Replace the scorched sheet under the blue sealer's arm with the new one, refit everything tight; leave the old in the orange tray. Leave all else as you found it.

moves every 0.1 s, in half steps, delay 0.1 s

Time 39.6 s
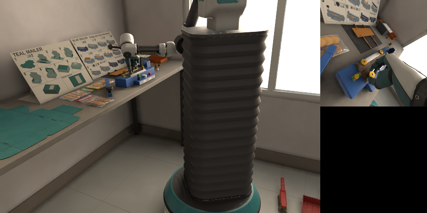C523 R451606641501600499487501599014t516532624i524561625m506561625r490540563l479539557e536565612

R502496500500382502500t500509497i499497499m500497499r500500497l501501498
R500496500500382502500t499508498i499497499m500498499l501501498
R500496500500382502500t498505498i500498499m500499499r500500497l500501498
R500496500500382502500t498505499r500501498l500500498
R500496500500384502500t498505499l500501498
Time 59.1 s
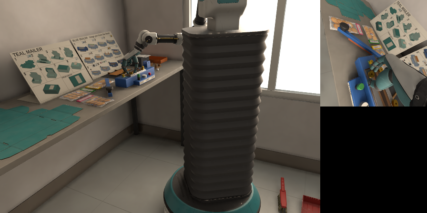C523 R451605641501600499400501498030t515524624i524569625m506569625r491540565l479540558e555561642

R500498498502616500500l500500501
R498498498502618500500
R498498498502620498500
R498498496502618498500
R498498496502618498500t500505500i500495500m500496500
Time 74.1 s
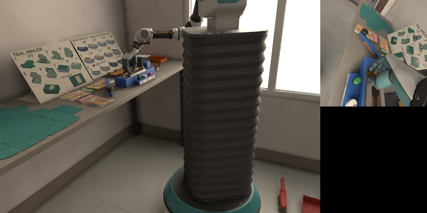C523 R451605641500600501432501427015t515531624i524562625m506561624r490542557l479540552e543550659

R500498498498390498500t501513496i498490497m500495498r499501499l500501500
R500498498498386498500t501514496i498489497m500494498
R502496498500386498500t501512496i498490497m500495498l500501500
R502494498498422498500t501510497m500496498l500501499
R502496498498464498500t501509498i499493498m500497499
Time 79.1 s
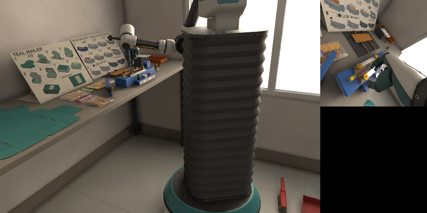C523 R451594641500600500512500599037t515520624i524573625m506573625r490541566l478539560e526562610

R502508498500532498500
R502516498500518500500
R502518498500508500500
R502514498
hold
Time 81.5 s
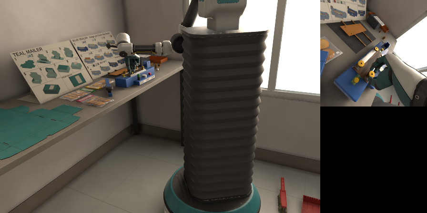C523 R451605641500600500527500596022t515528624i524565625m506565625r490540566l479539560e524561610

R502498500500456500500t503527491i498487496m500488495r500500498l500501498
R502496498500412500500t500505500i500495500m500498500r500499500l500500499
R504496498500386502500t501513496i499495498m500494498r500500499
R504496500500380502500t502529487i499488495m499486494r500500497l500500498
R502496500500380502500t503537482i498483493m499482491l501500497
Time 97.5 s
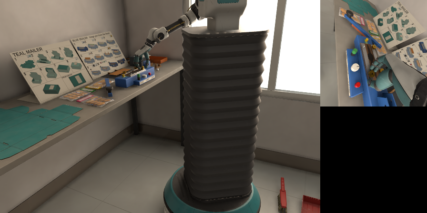C523 R466606667500600500403500476030t515524625i524569625m506569625r490541566l479539559e563526681

R498496498502570500500
R498496498502584500500
R498498498502598500500
R498498498500606500500
R498498496500612500500
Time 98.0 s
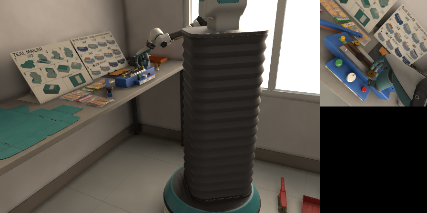C523 R466606667500600499412500548030t515524625i524569625m506569625r490540566l478539560e568546664

R498498496502612500500
R498498496502614498500
R498498498500614498500
R498498498500614498500t500505500i500496500m500496500
R498498498500614498500
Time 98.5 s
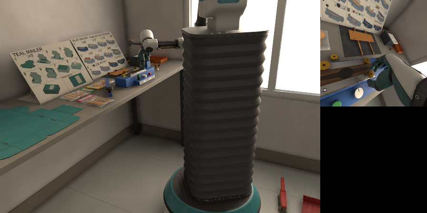C523 R467605667499600499491501600029t515524625i524568625m506568625r490540566l478539560e550562639

R498498496500566496500t500506500m500495500
R498498498500484496500t500504500i500496500m500496500
R502498500500418498500t501505499i499498500m500498500r500500499
R504496500500392500500t502517494i498492498m500492497r500500497l501500498
R504496498500386500500t502529488i498488496m499488494
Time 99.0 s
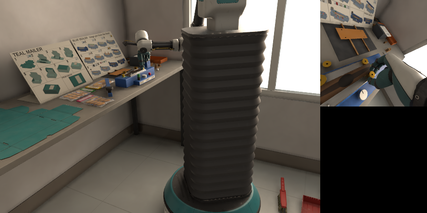C523 R466606667500600500486500599018t516530625i524563625m506563625r490540566l478539560e548562637

R502496500500384500500t501526490r500500497l501500497
R500496500500384502500t500523491m499491496r500500497
R500496500500382502500t500521492m500493497r500500497l501500498
R500496498500388500500t499519493i498490497m500494498r500500497l500500498
R500496498500396500500t498516494i498491497m501495498r500500497l500500498
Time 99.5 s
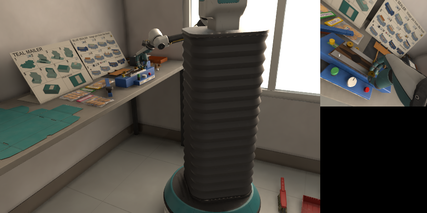C523 R466606667500600500406500534013t518533624i524563625m505560624r490540561l479539555e568543668

R498496498498404500500t498514496i499493498l500500498
R498496498498418500500t498512496i499494498m501496498r500501497l500501498
R500496498498432500500t498510497i499493498l500501498
R500496496500438500500m500496499l500501498
R500496498500440500500t499506499i499495499m500497500r500501499l500501498
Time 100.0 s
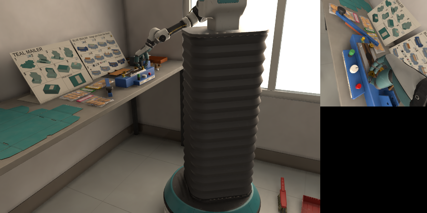C523 R466606667500600500405501467015t515533624i524563625m506562624r490540557l478541552e562524682

R500498498500442500500t500507498m500497499
R500498498500442500500r500501499l500501499
R500496498500440500500r499501499
R500496498500434500500
R500498496500422500500t500509497i499493498m500495498r500502499
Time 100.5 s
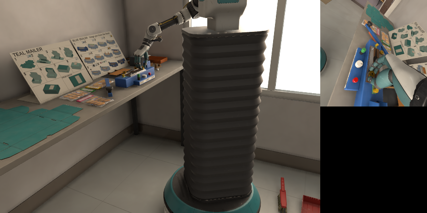C523 R466606667500600501434501425015t516533624i524563625m506562625r490542556l478542551e553523683

R500496496498410500500t501510497
R500496496498402498500
R502498496500396498500t501507498i499496498m500497499
R502498496502392498500t500503499i499498499m500499499
R502496496502392498500t499500500i500501500m500501500
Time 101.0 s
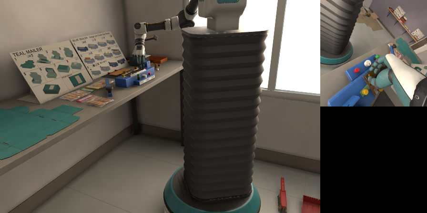C523 R466606667499600500511500401015t516532624i524563625m506562624r490543556l478542551e534539669

R502496496500422498500t499498500i500502500m500503500
R502496496500462498500
Rm500501500
hold
Rt500502499
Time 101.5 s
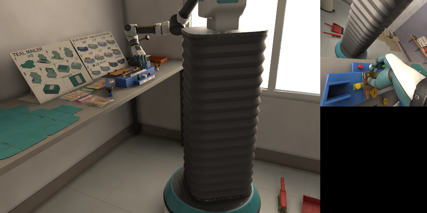C523 R466606666500600499545499411020t515529624i524565625m506564624r490543556l478542551e524542661

hold
R502496498502504500500t500498500i500504501m500504501r500499501
R502498500502536500500t500496500m500505501r500498503l500499501
R504498500502578500500t500495501r500498507l501498505
R504496500500602500500i500502500r500498506l500498504
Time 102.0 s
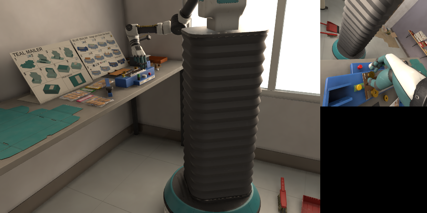C523 R466606666500600500531500405026t515527624i524568625m506568625r490542557l478541551e526542662

R504494498500606502500m500501500r500499503l501499506
R502494498500604502500r500500502
R500496498500600502500r500500502l501499504
R500496498498594502500l500500502
R498496496498578502500r500500502
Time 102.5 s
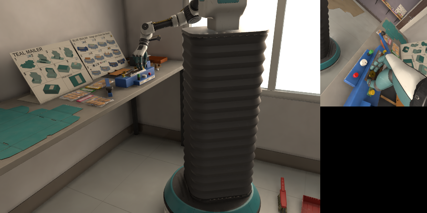C523 R466606667501600501440501420030t515524625i524569625m506569625r490540564l479539559e551525682

R498498496500566502500r500500502
R498498498500560502500
R500498496500558502500
R500496496500558502500
R500496496500560502500
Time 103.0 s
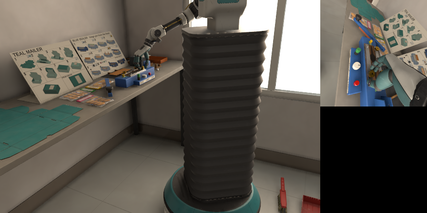C523 R466606667500600500408500462031t515524625i524569625m506569625r490540566l479539559e560523683

R500496496500560502500
R498498496500568500500
R498498498502580500500
R498496498502592500500
R498496498502602500500
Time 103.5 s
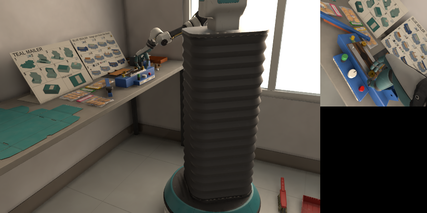C523 R466606667500600500403500524031t515524625i524569625m506569625r490540566l479539559e568539671

R498498498500610500500
R498498498500614500500
R498498498502614498500
R498498496502614498500
R498500496500614498500t500503500i500498500m500498500
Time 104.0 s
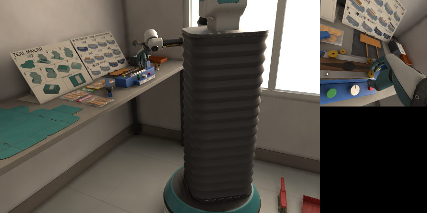C523 R466605667499600500464500593031t515524625i524569625m506569625r490540566l479539559e557560644

R498500496500614498500t501515496i499493498m500494498r500500499l500500499
R498498498500596496500t500506500i500495500m500495500r499500500l500499500
R500498498500520496500t499504500i500496500m500496500
R502496500500440498500t500496501m500498501r500500501
R506498501500396498500t501509498i499497499m500497499r501500500l501500500
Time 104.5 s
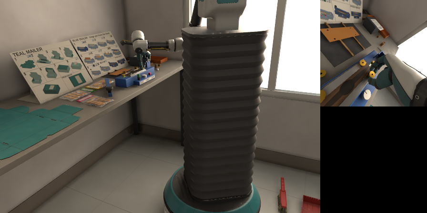C523 R466606667500600500503500600019t515529625i524563625m506563625r490540566l478539559e546563636

R504496500500386500500t502525490i498490496m499490495r500500497l501501498
R502496498500384500500t504538483i498483494m499484492
R500496498500382500500t503532486i498484495m499488495l501500497
R498496498500384500500t502529488m500490496r500500497l501500498
R498496498500386500500t502525490i497485495m500491497l501500498
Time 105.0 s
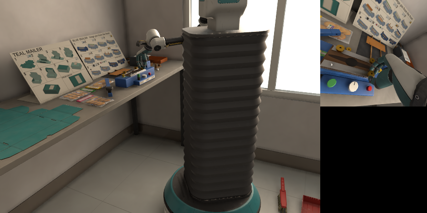C523 R466606667500600501419500558012t516534624i524563625m505559623r490540563l479539556e567550659

R498498498498392500500t501520492i498489496m501494497r500500497l500500498
R498498496498400500500t500513496i499493498m500497499r500500497l500500498
R500498496498414500500t500508497i500495498m500499499l500500498
R500496496498426500500t500504499i500496499m500499500r500501497l500501498
R500498496500436500500t501503499i500497499m501500500l500501498
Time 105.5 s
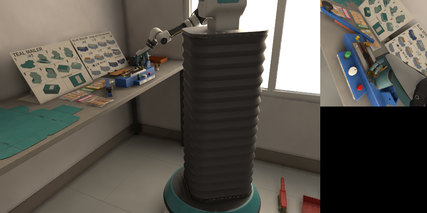C523 R466606667500600500402500481014t514533623i524564625m505561624r490540559l479540553e564527680

R500498496500440500500t501506498i499493498m501497499
R500498498500442500500t502513496i498491497m500494498r500501499l500501499
R500496498500442500500t502510497i499493498m500495498
R500496498500442498500t502511497i499492498m500495498r499501499l500501499
R500496496498438498500t501513496i499491497m500494498r499501499
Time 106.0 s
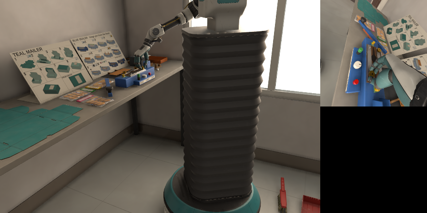C523 R466606667500600501423501436014t516533623i524563625m506561624r490542557l478541551e555522684

R502496496498426498500t501514496
R502496496498414500500i498491497r500501499
R502496496500404500500t501513496
R503496494500398500500
R502496496500394500500t500507498i499496499m500497499
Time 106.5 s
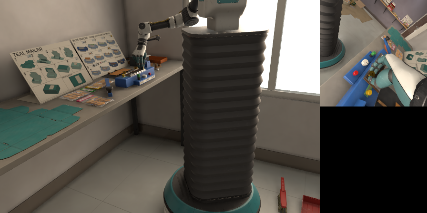C523 R466606667499600500485500401014t515533624i524563625m506561624r490543556l478542551e541535674

R502496496500390498500t500501500i500499500m500499500
R504496496500428498500t500499500i500502500m500502500
R504496496502506498500t500497500i500504500m500505500
R506498501502576498500t499495499i500507500m500507500r500499502l500499501
R506498503502604498500t499495500i500504501m500506501r500497503l500499504
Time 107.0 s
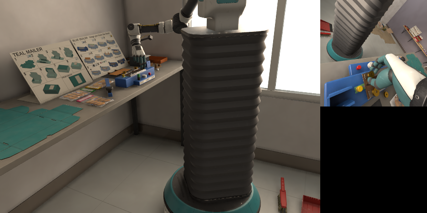C523 R466606666500600500512500401023t515528624i524566625m506565624r490542556l478541551e533539669

R504496500500606500500t500495500i500502501r500498506l500499503
R502496498500602502500t500498500i500501500r500499504l501499505
R500496498500598502500t500499500r500500503
R500496498500586500500r500501504l500500503
R500496496500572502500m501501500l500500502
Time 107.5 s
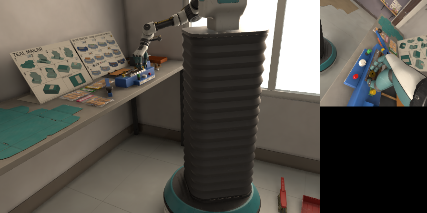C523 R466606667501600500434501425030t515524624i524569625m506569625r490540562l478540557e552524683

R500496496500562502500r500500502l500500502
R500498496500558502500r500500502
R498498496500558502500
R498496496500558502500r500500501
R498494496500558502500l501499501
